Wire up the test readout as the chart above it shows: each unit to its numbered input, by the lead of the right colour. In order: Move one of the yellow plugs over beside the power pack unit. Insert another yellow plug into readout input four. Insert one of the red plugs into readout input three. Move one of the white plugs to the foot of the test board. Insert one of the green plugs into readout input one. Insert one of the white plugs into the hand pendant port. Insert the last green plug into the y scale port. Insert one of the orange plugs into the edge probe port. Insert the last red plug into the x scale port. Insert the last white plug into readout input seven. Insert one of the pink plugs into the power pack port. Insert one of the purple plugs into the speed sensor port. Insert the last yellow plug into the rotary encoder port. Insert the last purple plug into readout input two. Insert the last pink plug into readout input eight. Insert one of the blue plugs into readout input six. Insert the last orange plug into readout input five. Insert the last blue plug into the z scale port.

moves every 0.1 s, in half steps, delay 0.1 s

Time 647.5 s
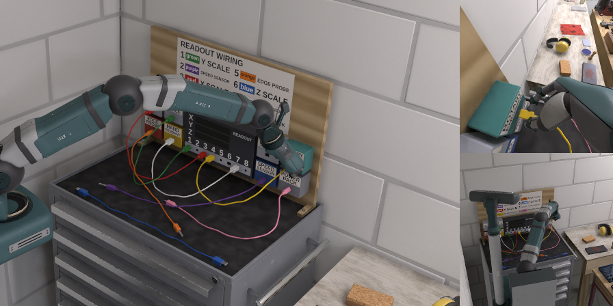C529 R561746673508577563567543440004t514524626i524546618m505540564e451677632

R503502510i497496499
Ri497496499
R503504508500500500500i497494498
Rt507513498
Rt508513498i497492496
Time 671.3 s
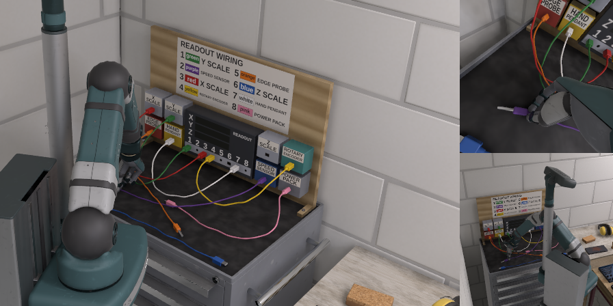C529 R440781695457589485559540571000t514537625i521550622m505540564e445663616

hold
hold
R502504502
R502500500
R504496500
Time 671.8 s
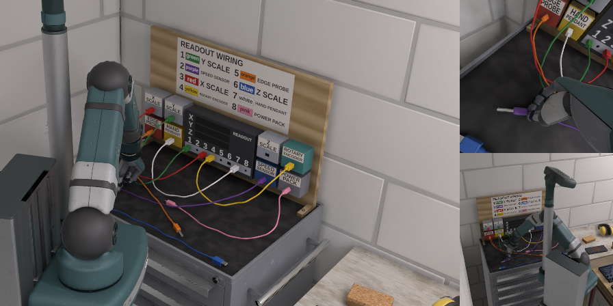C529 R440781695457589485559540571000t514541624i522553623m505540564e445663616

R504492500
R504492500t501496501
R504492500500500500500t499486503i500499500
R504490499t499486503
R504488499t499496501i500501500
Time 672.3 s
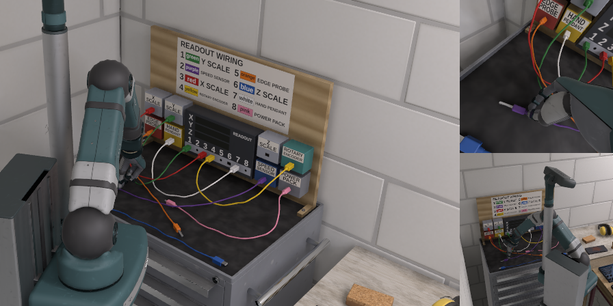C529 R441779695458589485559539571000t515537625i522554625m505540564e446661614

R506488501t500502500
R506488501
hold
R500496500
hold
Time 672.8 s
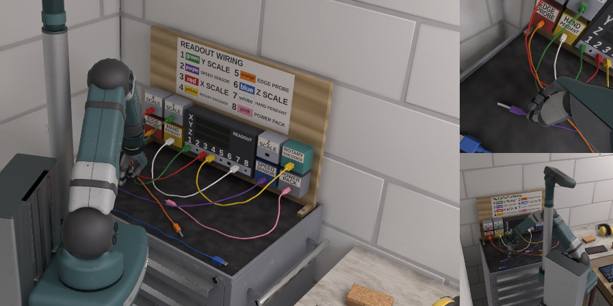C529 R442776695458589485559539571000t515539625i522555624m505540564e446660613

R500500500
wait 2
Rt500497500i499494499
Rt501491500i498490496
Rt502487501i499492496
Rt501485501
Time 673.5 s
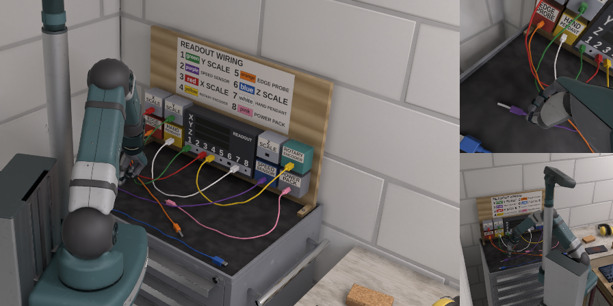C529 R442776695458589485559539571000t516531625i521547621m505540564e446661614

Rt500484501i500498498
Rt499484500i500497498
Rt498486499
Ri500499499
hold
